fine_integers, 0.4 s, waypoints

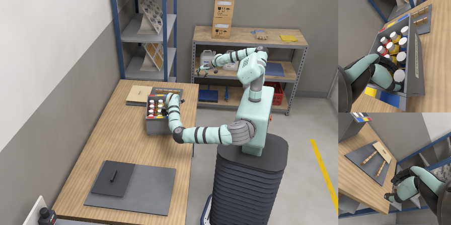R 457 -533 209, 19 -14 -97, 98 7 18, 33, tips 13 16 105, 18 62 106, 3 62 106. L 544 -62 136, -12 -3 -99, -88 46 9, 37, tips 13 -12 105, 18 -62 105, 3 -62 105. Base. Camera -44 1353 1307, 30 -74 -60, -93 -37 -1
45659,-53279,20863,19940,21072,393,3290,1300,1641,10453,1824,6153,10578,335,6229,10578,54385,-6192,13639,15760,-25769,-527,3730,1294,-1180,10456,1765,-6185,10527,327,-6155,10499,0,0,0

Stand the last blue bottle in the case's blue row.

45678,-53280,21188,19942,21073,395,3294,1312,1608,10458,1821,6158,10575,339,6234,10574,54342,-6036,13958,15753,-25775,-514,3765,1270,-1222,10439,1762,-6155,10500,367,-6151,10542,-4,-3,-4
